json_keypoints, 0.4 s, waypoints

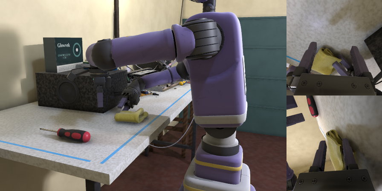R 375 -15 30, -2 91 -41, 0 -41 -91, 30. L 429 52 73, 0 0 -100, 57 -82 0, 64. Camera -61 814 298, 38 -90 -22, -92 -39 0
{"right": {"points": [377.6, -124.2, 78.5, 374.9, -4.5, 52.4, 375.1, -24.8, 6.8]}, "left": {"points": [429.0, 51.8, 192.9, 452.9, 17.6, 72.7, 405.3, 87.1, 73.0]}}

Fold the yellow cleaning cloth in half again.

{"right": {"points": [376.3, -125.8, 75.6, 373.7, -7.8, 46.0, 374.2, -24.3, 8.5]}, "left": {"points": [429.0, 51.5, 192.9, 452.9, 17.4, 72.7, 405.3, 86.8, 73.1]}}
